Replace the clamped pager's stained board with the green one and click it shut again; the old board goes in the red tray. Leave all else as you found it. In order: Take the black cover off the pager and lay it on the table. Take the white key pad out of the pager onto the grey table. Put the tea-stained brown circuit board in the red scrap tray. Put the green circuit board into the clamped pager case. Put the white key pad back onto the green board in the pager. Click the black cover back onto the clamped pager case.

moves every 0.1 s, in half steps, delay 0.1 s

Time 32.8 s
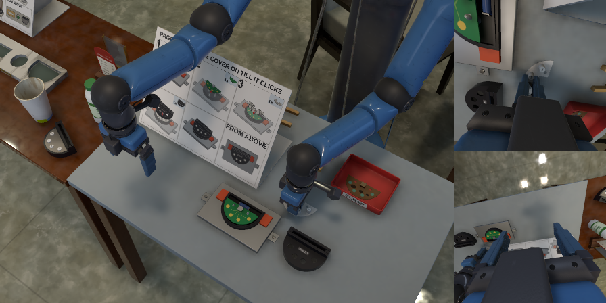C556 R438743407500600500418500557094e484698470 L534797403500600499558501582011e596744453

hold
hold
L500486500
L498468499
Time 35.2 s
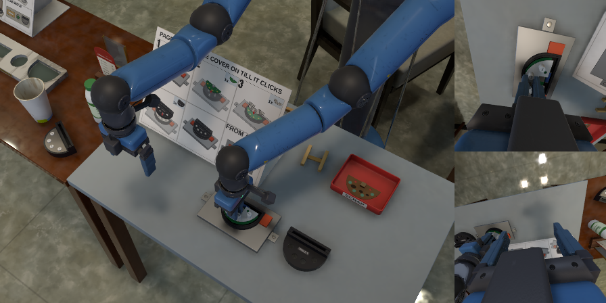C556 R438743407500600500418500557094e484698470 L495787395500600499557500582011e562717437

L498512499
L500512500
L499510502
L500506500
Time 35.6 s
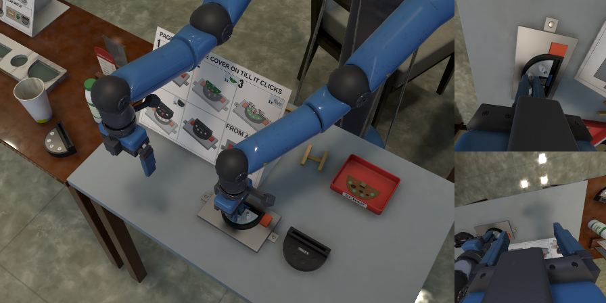C556 R438743407500600500418500557094e484698470 L495790395500600499557500582011e561716436

L500502500
hold
hold
L500500500500500500514
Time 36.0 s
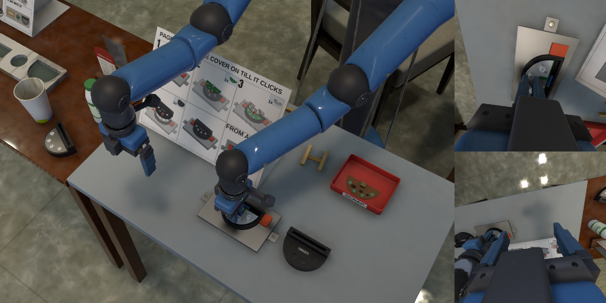C556 R438743407500600500418500557094e484698470 L495790395500600499557500582011e561716436

L500500500500500500509
hold
hold
hold
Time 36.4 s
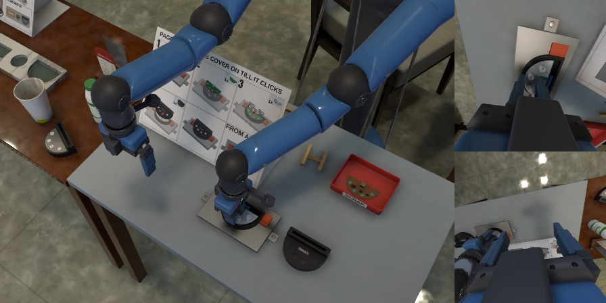C556 R438743407500600500418500557094e484698470 L495790395500600499557500582023e561716436

hold
hold
hold
L504484501500500500516
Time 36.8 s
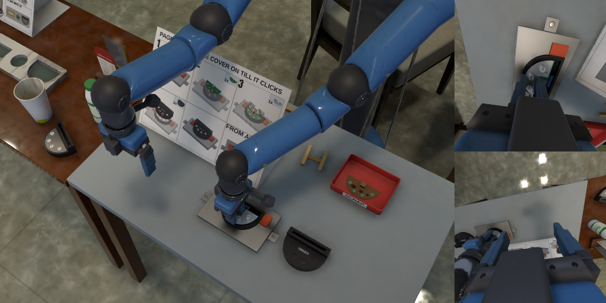C556 R438743407500600500418500557094e484698470 L495790395500600499557500582020e561716436

L511470497
L538470486
L565474478
L586486470
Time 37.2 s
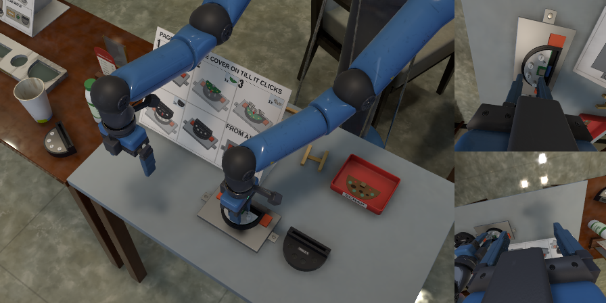C556 R438743407500600500418500557094e484698470 L503784392500600499557501582036e568724437

L594498466
L598502465
L598502467
L595502468
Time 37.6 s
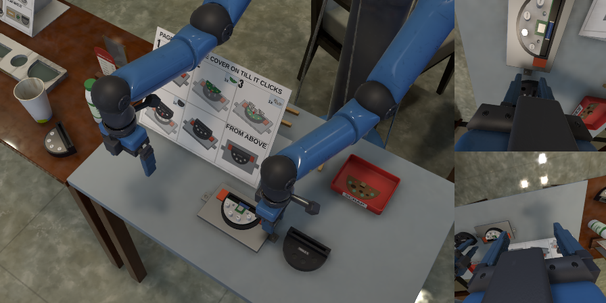C556 R438743407500600501418500557094e484698470 L524784385500600499557501582036e582733438

L591506469
L575512475
L554518481
L526522489
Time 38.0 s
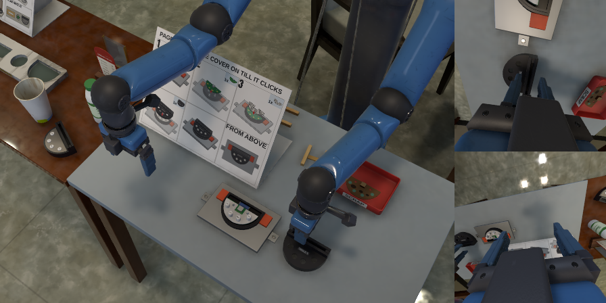C556 R438743407500600500418500557094e484698470 L540786379500600499557501582036e591738439

L507522496
L499512498
L498504499
hold
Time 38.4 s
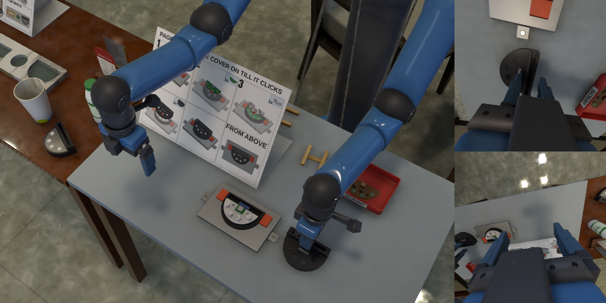C556 R438743407500600500418500557094e484698470 L541789378500600499557500582036e592738439

hold
L501510498
L499520498500498500500
L499520498
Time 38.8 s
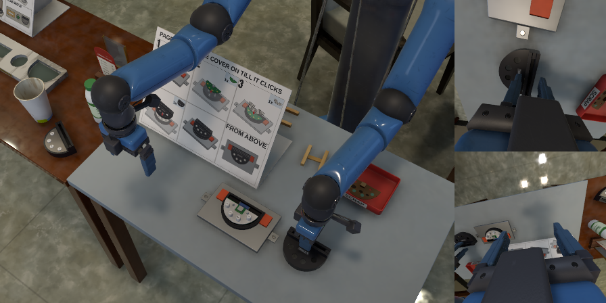C556 R438743407500600500418500557094e484698470 L541792378500600499556500583036e592738439

L499516498
L499508498
L500502500
hold
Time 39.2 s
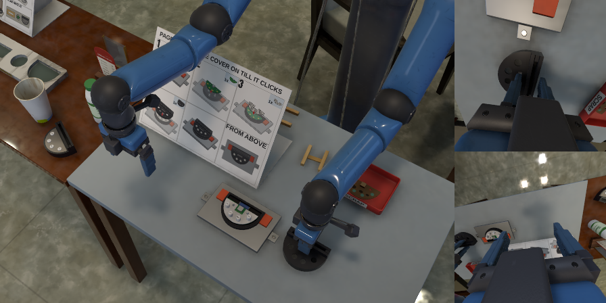C556 R438743407500600500418500557094e484698470 L541794377500600499556500583036e592737438

L501500502500500500464
hold
L500500500
hold
